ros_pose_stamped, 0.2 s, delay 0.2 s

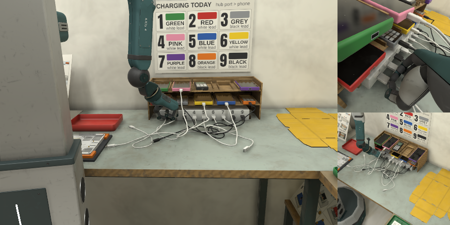R 297 -404 832, 41 6 -91, -9 -99 -10, 0, tips 18 36 107, 19 51 109, 7 45 63. Base. Camera -741 -263 1178, 95 -14 -29, -15 -99 -3
pose: {position: {x: 0.2970, y: -0.4037, z: 0.8323}, orientation: {x: -0.975, y: 0.056, z: -0.210, w: 0.041}}
gripper: {position: 0.0000}
thumb: {thumb_x: 0.0176, thumb_y: 0.0358, thumb_z: 0.1074}
index: {index_x: 0.0191, index_y: 0.0505, index_z: 0.1088}
middle: {middle_x: 0.0069, middle_y: 0.0450, middle_z: 0.0625}
base: {forward: 0.0000, left: 0.0000, turn_left: 0.000}

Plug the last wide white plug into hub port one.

pose: {position: {x: 0.2987, y: -0.4043, z: 0.8322}, orientation: {x: -0.976, y: 0.054, z: -0.208, w: 0.040}}
thumb: {thumb_x: 0.0206, thumb_y: 0.0572, thumb_z: 0.0930}
index: {index_x: 0.0241, index_y: 0.0306, index_z: 0.0909}
middle: {middle_x: 0.0068, middle_y: 0.0446, middle_z: 0.0632}
base: {forward: 0.0001, left: 0.0000, turn_left: 0.001}
